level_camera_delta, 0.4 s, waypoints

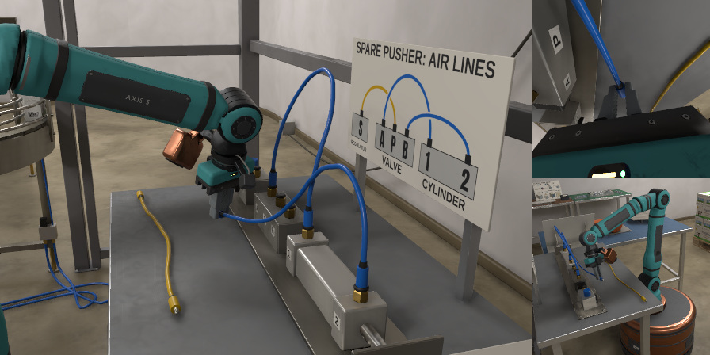R -95 402 1000, -17 95 27, -73 6 -68, 15. Camera 452, 0 31 95, 100 -1 0

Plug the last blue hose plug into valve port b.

R557457466470476441485
